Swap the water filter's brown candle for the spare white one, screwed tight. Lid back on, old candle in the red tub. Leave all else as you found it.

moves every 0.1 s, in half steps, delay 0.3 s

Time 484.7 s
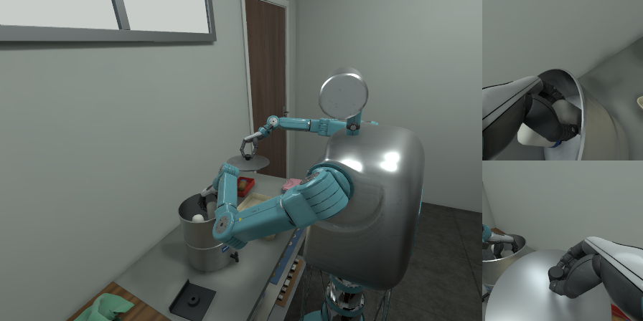C524 R500620533478580444404491526021t515527624i521567625m504560625e604593540 L454656472499600499593500462041t516482624i521425625m504425625e482622391

L498498499503562499500t500501500i501499500m501499500
L498498499503528499500t500501500i500498500m501498500
Lt500501500i500498500m500497500
L498498499500500500500t500503500i500497500m500496500
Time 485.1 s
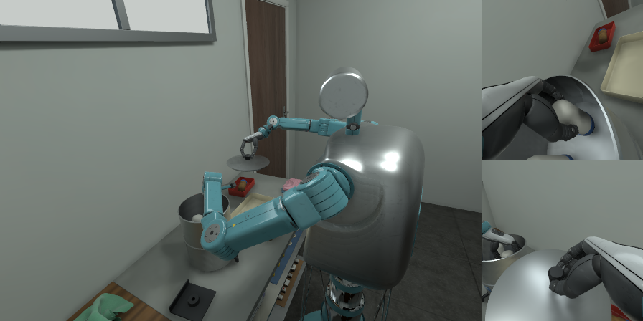C524 R500620533478580444404491526021t515527624i521567625m504560625e604593540 L454656472500600500548500412042t516482624i521425625m503425625e476618379

Lt499509500i500492500m500492500
L499500502m500493500
L502500501500492500500t499502500i500498500m500498500
L500500500498464499500t500499500i499500500m500500501
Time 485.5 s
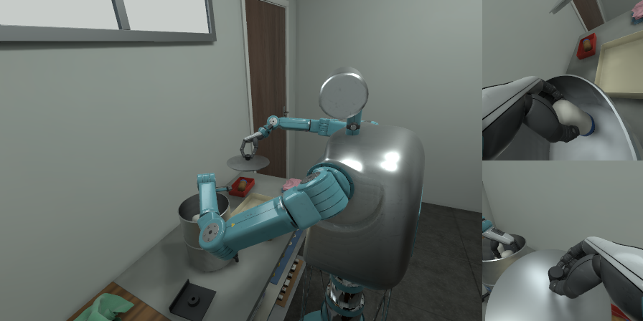C524 R500620533478580444404491526021t515527624i521567625m504560625e604593540 L454655472500600501529501404048t516485624i521422625m504422625e476617378

L500502500498432499500t500498500i500501500m500501500
L502502501500406500500
L502500501500392500500
L500498500500388500500
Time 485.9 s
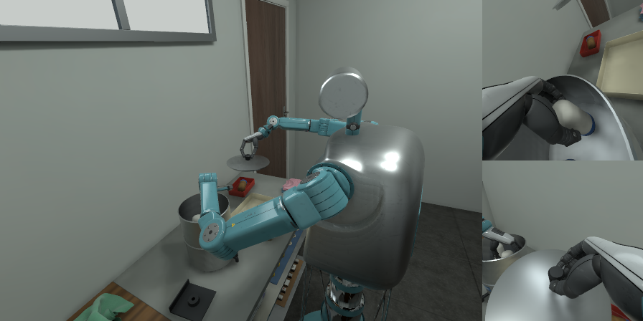C524 R500620533478580444404491526021t515527624i521567625m504560625e604593540 L454655472500600500539500408059t515491624i521417625m504417625e476617379

L499498502499386502500e533506588
L500500500499386502500
L500500500497388501500t500496500i500504500m500503500
Rt500510497i500495499 L502498501497400501500t500495500i500505500m500505500
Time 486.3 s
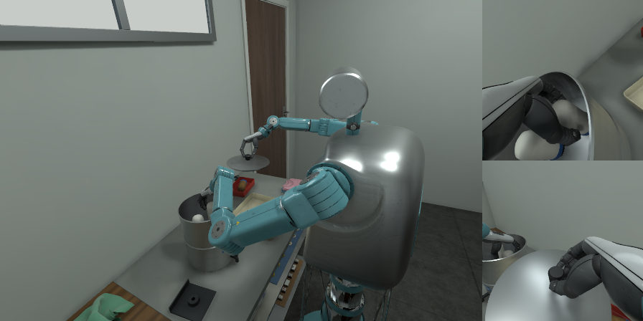C524 R500620533478580444404491526021t515527624i521567625m504560625e604593540 L454655472501600500591499458058t515490624i521417625m504417625e481622389

L504498501497420501500t500495500i500505500
L503500499497456501500t500496500i500505500m500505500
Lt500496500i500505500m500505500
Lt500496500i499500500m500505500
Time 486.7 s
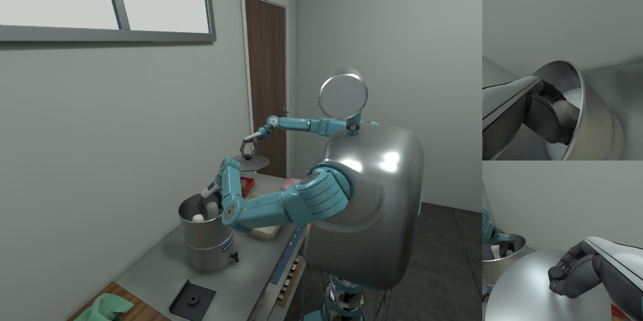C524 R500620533478580444404491526021t515527624i521567625m504560625e604593540 L454655472501600501593499536053t515487624i521420625m504419625e490620410

L500500500500510500500t500496500m500505500
L500500500500536500500i499503500m500501500
L500500500500566500500t500489498i500509499m500503499e466520437
L500500500500592500500t501481496i500514498m500506498
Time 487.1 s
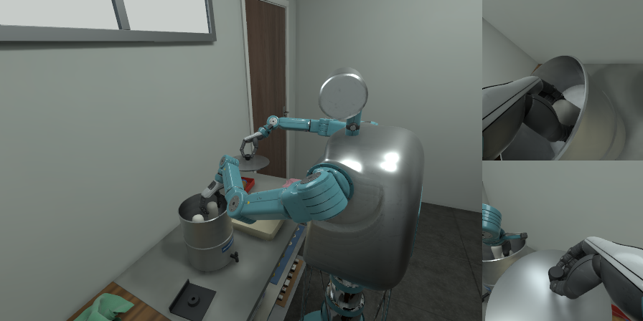C524 R500620533478580444404491526021t515527624i521567625m504560625e604593540 L454655472500600500585500553045t515484624i522423625m504425625e493618415

L500500500501606498500t501479496i500514498m500507498
L500500500501612498500t501478495i500515497m500508498
L500500500500614500500e459492405
L500500500501614498500
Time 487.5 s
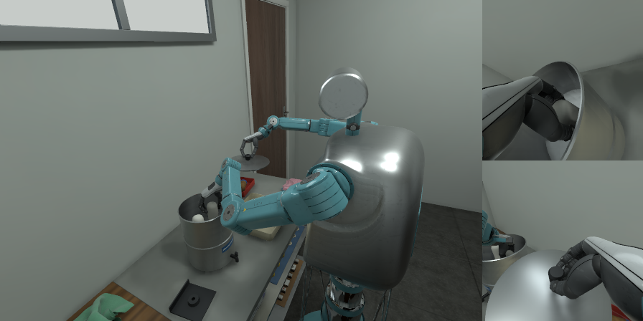C524 R500620533478580444404491526021t515527624i521567625m504560625e604593540 L454655472500600500599500513042t516482624i521424625m504425625e487621404

L500500500501610498500t501485497i499510498m501505499
L500500500503600499500t500496500i500503500m500502500
L498500499503582499500t500501500i500499500m500499500
Rt502510498 L498500499503548499500t500501500i500499500m500498500
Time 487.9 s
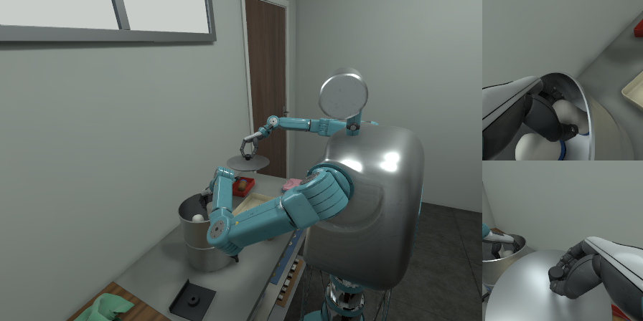C524 R500620533478580444404491526021t515527624i521567625m504560625e604593540 L454656472499600499583500444041t516482624i522425625m503426625e479621385

L500500500501518498500t500501500i500498500m500498500
Lt500502500i500498500m500497500
L500498500500494500500t500503500i500497500m500497500
L498500499500462500500t499506500i500494500m500494500
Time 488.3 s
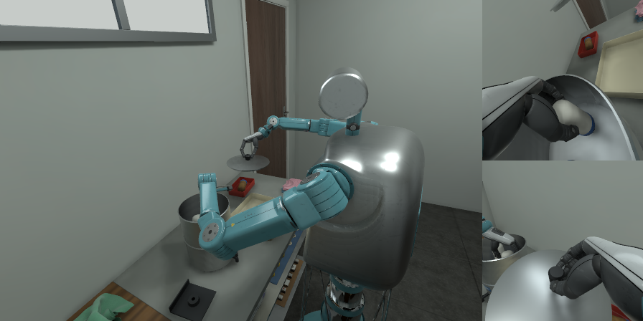C524 R500620533478580444404491526021t515527624i521567625m504560625e604593540 L454656472500600500529500404045t516484624i522423626m503425625e475617379

L500500500500428500500t499505500m500495500
L502500501500404500500t499503500
L499500502500392500500
L499500502499386502500m501499500e530512577
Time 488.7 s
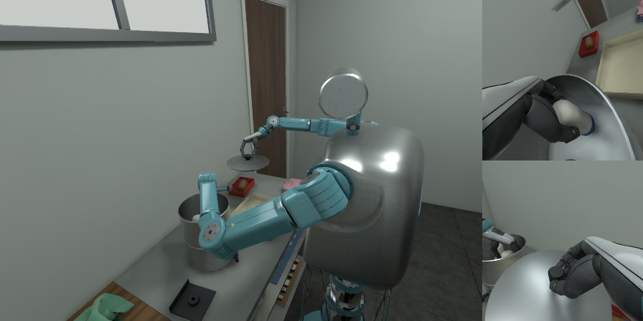C524 R500620533478580444404491526021t515527624i521567625m504560625e604593540 L454656472500600500538500407051t516487624i521420626m503421625e476617379

L500500500499384502500
L500498500499384502500
L500500500497388501500t500496500i500503500m500503500
L502498501497400501500t500495500i500505500m500505500
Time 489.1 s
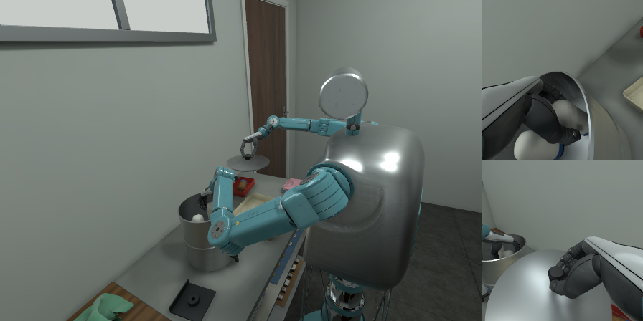C524 R500620533478580444404491526021t515527624i521567625m504560625e604593540 L454656472501600500591499458058t515490624i521416626m504417625e481622389

L502498501497420501500t500495500
L503498499497454501500t500496500i500505500m500505500
L501500498499486502500t500496500i500505500m500505500
Lt500496500i500505500m500505500
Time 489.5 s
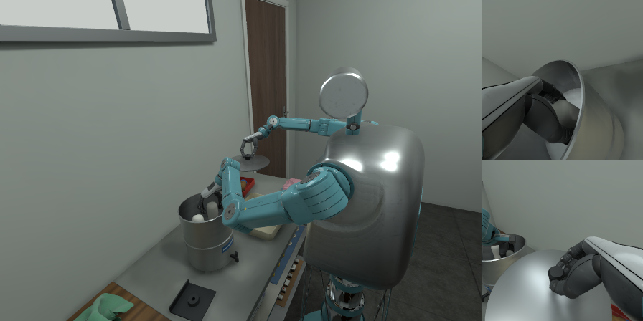C524 R500620533478580444404491526021t515527624i521567625m504560625e604593540 L454656472501600501593499536053t515487624i521419626m504419625e490620409

L500500500500510500500t500501500i500506500m500502500
L502500501500536500500t500495499i499503499e477510466
L502500501500566500500t501486498i499508499m500503499
L500500500500592500500t501478496i499512497m500506498
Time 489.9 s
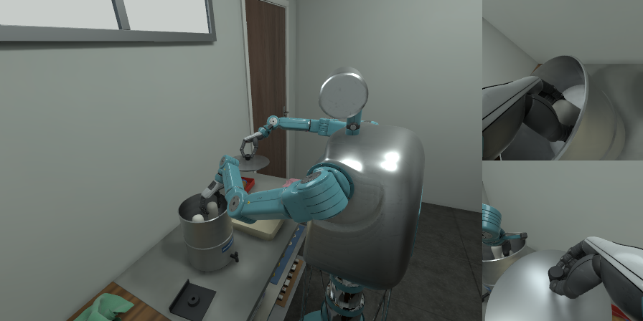C524 R500620533478580444404491526021t515527624i521567625m504560625e604593540 L454655472500600500585500553045t515484625i522424626m504424625e493618415

L500500500501606498500i500513497m500507498
L500500500501612498500t501478495i500515497m500508498
L500500500500614500500e458492407
L500500500500614500500
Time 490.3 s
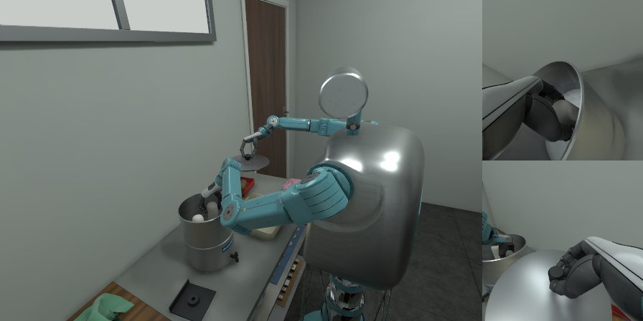C524 R500620533478580444404491526021t515527624i521567625m504560625e604593540 L454656472500600500599500513042t515482624i521425626m504425625e487621403

L500500500501610498500t501485497i499510498m501506499
L498500499503598499500t500496500i500503500m500502500
L498500499503580499500t500501500i500499500m500499500
L498498499503546499500t500501500m500498500
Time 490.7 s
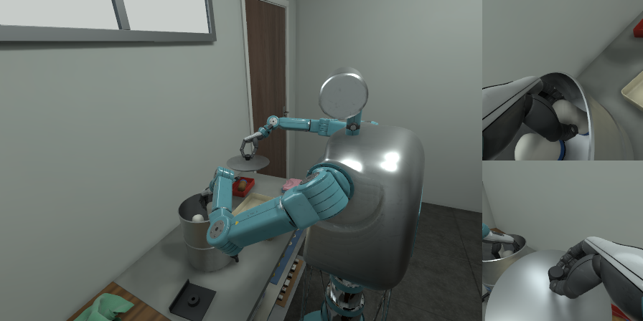C524 R500620533478580444404491526021t515527624i521567625m504560625e604593540 L454656472500600499577500436041t515482624i521425625m504425625e479620384

Lt500501500i500498500m500498500
L499500502500502500500t500502500i500498500m500497500
Lt499506500i500494500m500494500
Lt499509500i500492500m500492500
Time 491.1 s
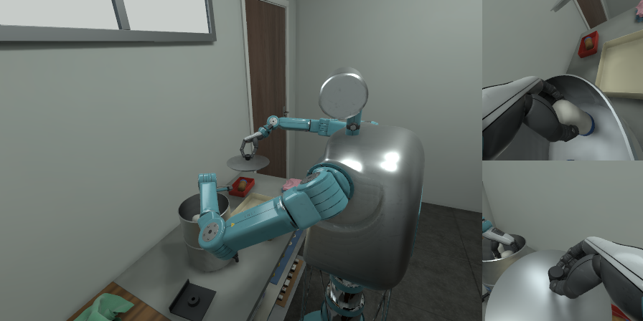C524 R500620533478580444404491526021t515527624i521567625m504560625e604593540 L454656472500600500530500405045t516484624i521423625m504424625e475617378

hold
Lt500504500
L501500498500490500500t500498500i500501500m501501500
L501500498500460500500
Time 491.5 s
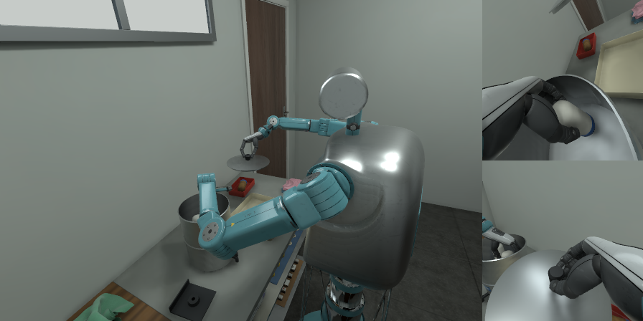C524 R500620533478580444404491526021t515527624i521567625m504560625e604593540 L454656472500600500529500404055t515489625i521418626m504418625e475616379

L500500500498430499500
L500500500498406499500
L500500500500392500500e524518558
L499500502501386503500
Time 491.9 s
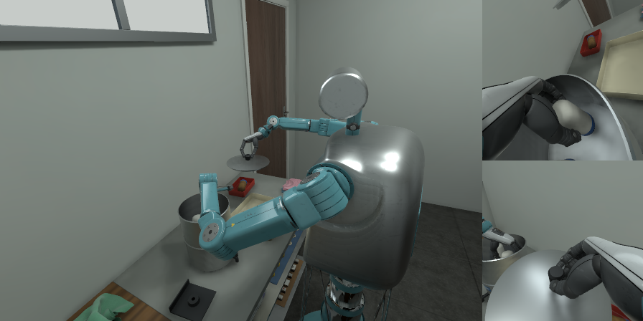C524 R500620533478580444404491526021t515527624i521567625m504560625e604593540 L454656472500600500541500409060t515491625i521416626m504416625e476617379

L499500502499386502500
L502500501497386501500
L502498501497390501500t500497500i500504500m500504500e543484602
L502498501497400501500t500496500i500505500m500505500
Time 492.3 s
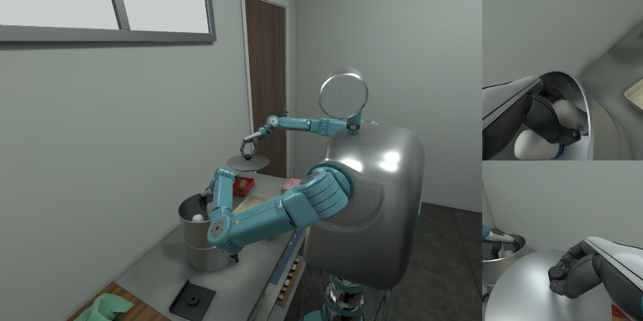C524 R500620533478580444404491526021t515527624i521567625m504560625e604593540 L454656472501600501592500460058t515490625i521417626m505417625e481621389

L501500498497422501500t500496500m500505500
L503500499497458501500t500496500i500505500m500505500
L500498500499488502500t500496500i500505500m500505500
L500500500500502500500t500496500i500505500m500505500
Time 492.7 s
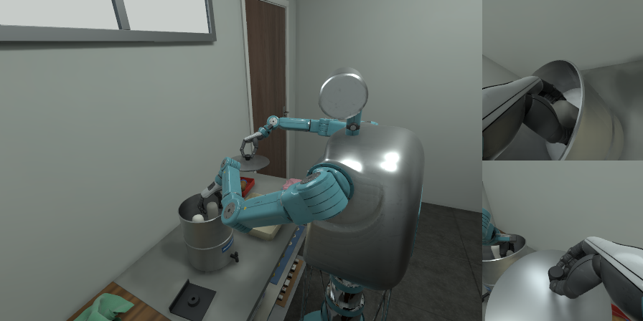C524 R500620533478580444404491526021t515527624i521567625m504560625e604593540 L454656472500600501593499537053t515488625i521420626m505420625e490619410

L500500500500514500500t500496500i499500500m499500500
L502500501500540500500t500496499i500503499m500501499
L502500501500568500500t501488498i500509498m500504498
L500500500500592500500t501481496i500515497m500508498e456520413
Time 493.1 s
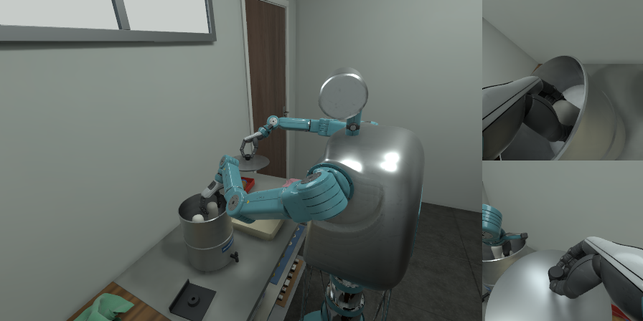C524 R500620533478580444404491526021t515527624i521567625m504560625e604593540 L454656472500600500585500553045t515484625i521424626m505425626e492617415

L500500500501606498500t501480496i499515497
L500500500501612498500t501480496i499515497m500508498
L501500498500614500500
L501500498500614500500e464480415
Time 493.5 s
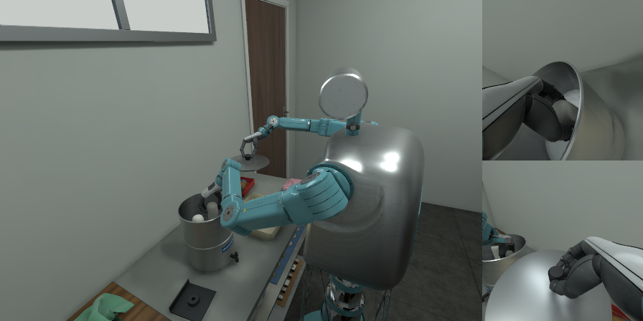C524 R500620533478580444404491526021t515527624i521567625m504560625e604593540 L454656472500600500599500511042t515482624i521425625m504425625e487621403

L501500498501610498500t500487498i500510499m501505499
L498500499501598498500t500497500i500502500m500501500
L498500499503576499500t500501500i500499500m500499500
L498500499503544499500t500501500i500499500m500498500
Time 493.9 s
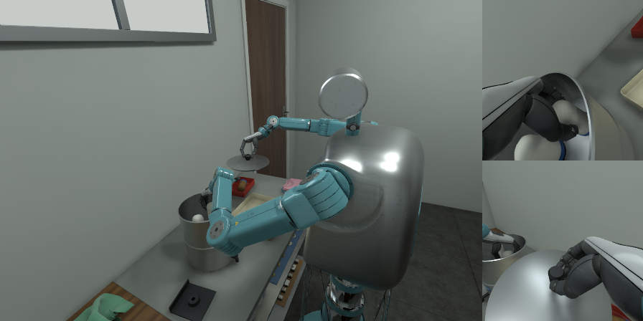C524 R500620533478580444404491526021t515527624i521567625m504560625e604593540 L454656472499600499575500434041t516482624i521425625m504426625e478620384

L498500499501516498500t500502500i500498500m500498500
L498500499501504498500t500502500i500498500m500497500
L500500500500492500500t500503500i500497500m500497500
L500500500500458500500t499505500i500495500m500494500
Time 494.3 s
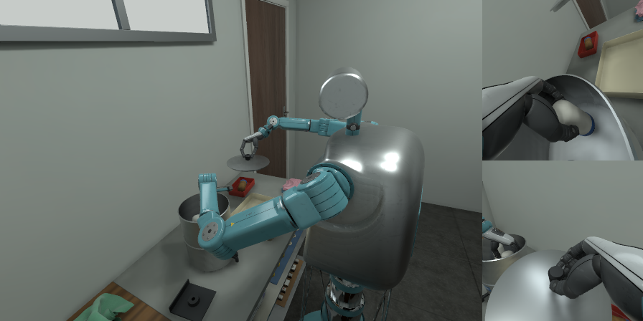C524 R500620533478580444404491526021t515527624i521567625m504560625e604593540 L454656472500600500529500404045t516484624i521423625m504425625e475616378

L502500501500424500500
L499500502500402500500
L499500502500390500500
L499498502500386500500i500499500e530514579
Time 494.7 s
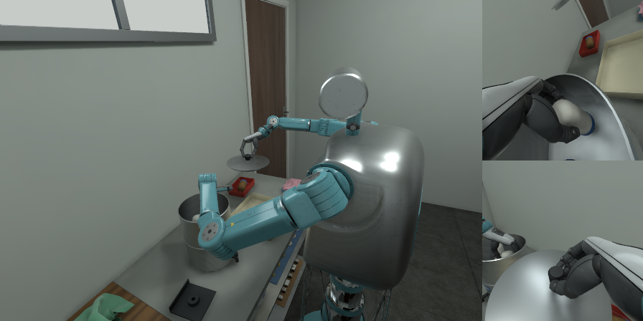C524 R500620533478580444404491526021t515527624i521567625m504560625e604593540 L454656472500600500539500408051t516487624i521420625m504421625e475617378

L500498500499386502500
L500500500497386501500
L500500500497390501500t500495500i500504500m501504500
L503500499497400501500i500505500m501505500
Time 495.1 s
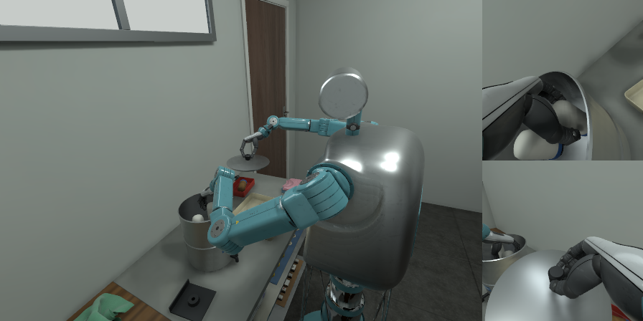C524 R500620533478580444404491526021t515527624i521567625m504560625e604593540 L454656472501600501592499460057t515490624i521417625m504417625e481621389

L503498499497422501500t500495500i500505500
L503500499497458501500t500496500i500505500m500505500
Lt500496500i500505500m500505500
L500500500500502500500t500496500i500505500
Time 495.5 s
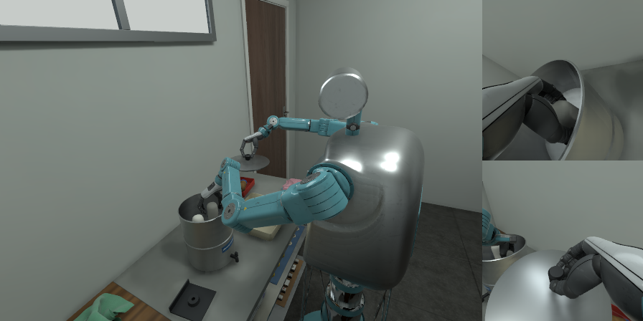C524 R500620533478580444404491526021t515527624i521567625m504560625e604593540 L454656472500600501593499537052t515487624i521420625m504420625e490620410

L500500500500510500500t500499500i500501500m499500500
L502500501500526500500t500491499i500505499m500502499e483506476
L502500501500546500500t501483497i499510498m500505499
L500500500500574500500t501479496i499514497m501507498
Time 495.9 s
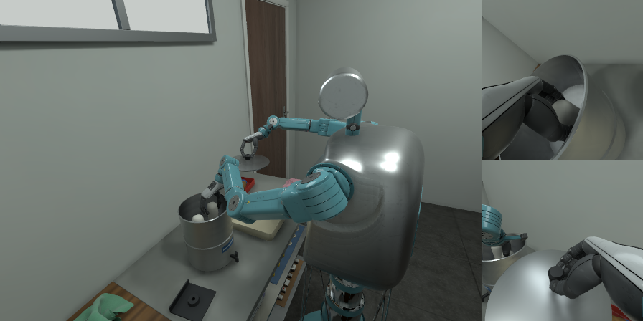C524 R500620533478580444404491526021t515527624i521567625m504560625e604593540 L454656472500600500585500553044t515484625i521424626m504424625e493617415

L500500500500594500500
L498500499501602498500t501479495i500515497m500509498
L500500500501598498500t501486498i500510499m500506499e461498412
L500498500500580500500t500497500i500502500m500501500
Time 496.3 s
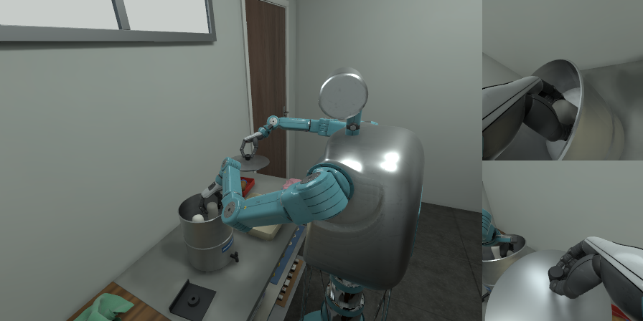C524 R500620533478580444404491526021t515527624i521567625m504560625e604593540 L454656472500600500597500523042t515482624i521425625m504425625e488620406

L500498500500556500500t500501500i499499500m500499500
L500500500503528499500t500501500i499498500m500498500
Lt500501500i500498500m500497500
L498500499500500500500t500502500i500497500m500497500
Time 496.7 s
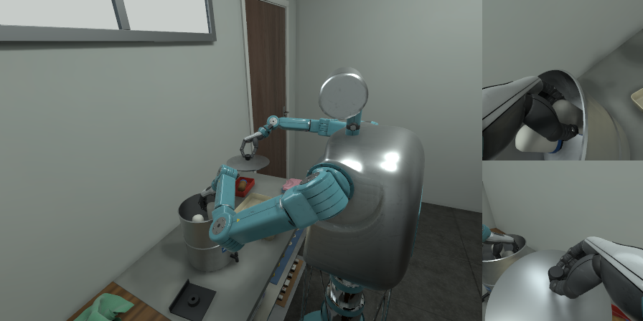C524 R500620533478580444404491526021t515527624i521567625m504560625e604593540 L454656472500600500590500456042t516482625i521425625m504425625e480621389

Lt499507500i500493500m500493500
Lt499510500i500492500m500492500
Lt499507500
Lt500501500i501500500m501500500
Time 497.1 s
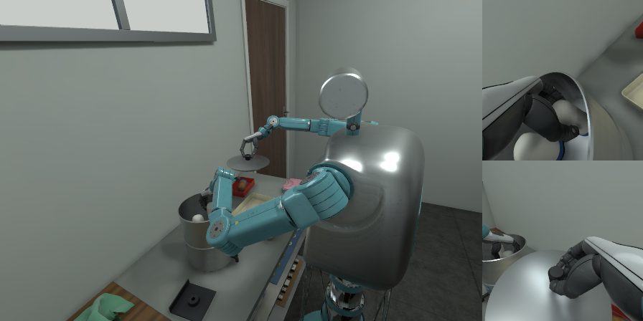C524 R500620533478580444404491526021t515527624i521567625m504560625e604593540 L454656472500600500584500445047t516484625i521422625m504422625e479621386

L500498500500484500500i500502500
L500500500500462500500t500497500m500502500
L502500501500436500500
L502500501500410500500
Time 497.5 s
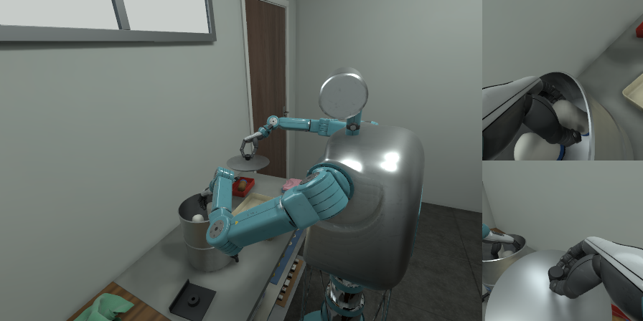C524 R500620533478580444404491526021t515527624i521567625m504560625e604593540 L454656472500600500584500446062t515492625i521415626m504415625e479621386

L500500500500396500500e538492592
L500500500500394500500t500501500i500501500m500501500
L500498500497408501500t500496500i500505500m500505500
L502498501497430501500
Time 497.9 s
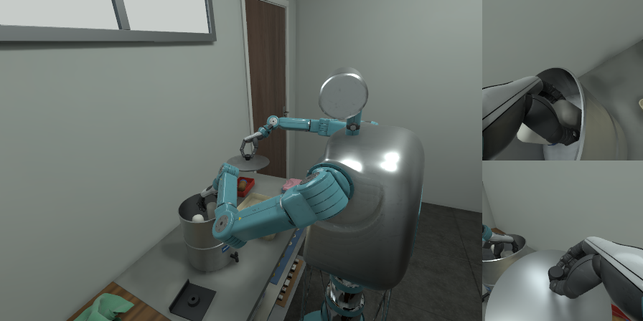C524 R500620533478580445404491526021t515527624i521567625m504560625e604593540 L454656472500600500599500487058t515490625i521417626m504417625e484622396

L503500499499460502500i500505500m500505500
Lt500496500i500505500m500505500
Lt500496500i500505500m500505500
L500500500498504499500t500496500i500501500m500505500
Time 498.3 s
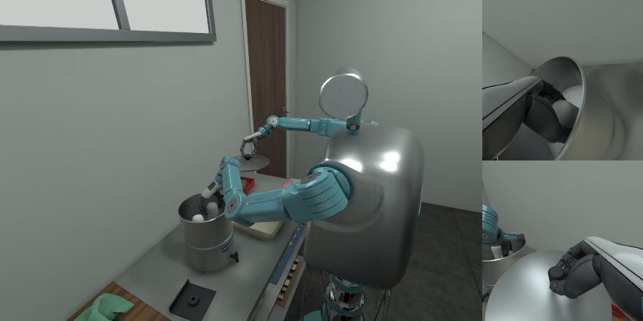C524 R500620533478580444404491526021t515527624i521567625m504560625e604593540 L454656472501600500587499550052t515488625i521420626m504420625e492618414

L499500502498524499500t500500499i500499500m500501500
L499500502500552500500t500493499i500506499m500502499
L500500500502580501500t501483497i500513498m501506498e460524422
L501500498500600500500t502474494i500519496m501509497
